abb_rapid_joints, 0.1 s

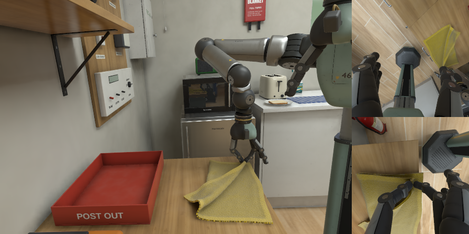R joints -62 108 41 144 -70 -13 22, 292 -321 32, -1 -1 -100, -71 71 0, 0, tips 0 -4 145, 23 78 145, 0 14 146, -23 78 145. L joints 139 4 -114 92 -69 49 -95, 485 -17 336, 0 0 -100, 0 -100 0, 126, tips 0 76 145, 23 -74 147, 0 -74 147, -23 -74 147. Torso joints 773. Camera 970 87 414, -64 -73 -26, -74 67 -7
T_ROB_R: MoveAbsJ [-62.4,108.2,40.5,144.1,-70.1,-13.3,21.5], vmax, fine, tool0;
T_ROB_R: g_MoveTo 0.0;
T_ROB_R: Set_thumb [0.0,-3.9,144.6];
T_ROB_R: Set_index [23.0,78.4,144.9];
T_ROB_R: Set_middle [0.0,13.5,145.6];
T_ROB_R: Set_ring [-23.0,78.4,144.9];
T_ROB_L: MoveAbsJ [139.4,4.4,-114.4,91.6,-69.0,48.7,-94.6], vmax, fine, tool0;
T_ROB_L: g_MoveTo 126.1;
T_ROB_L: Set_thumb [0.0,75.7,144.9];
T_ROB_L: Set_index [23.0,-74.0,146.6];
T_ROB_L: Set_middle [0.0,-74.0,146.6];
T_ROB_L: Set_ring [-23.0,-74.0,146.6];
Set_torso [773.3];

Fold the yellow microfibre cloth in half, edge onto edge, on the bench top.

T_ROB_R: MoveAbsJ [-62.4,108.4,40.6,144.1,-70.0,-13.3,21.6], vmax, fine, tool0;
T_ROB_R: Set_thumb [0.0,-15.9,143.6];
T_ROB_R: Set_index [23.0,92.3,136.9];
T_ROB_R: Set_middle [0.0,13.5,144.6];
T_ROB_R: Set_ring [-23.0,92.3,136.9];
T_ROB_L: MoveAbsJ [139.4,4.5,-114.5,91.6,-69.0,48.6,-94.6], vmax, fine, tool0;
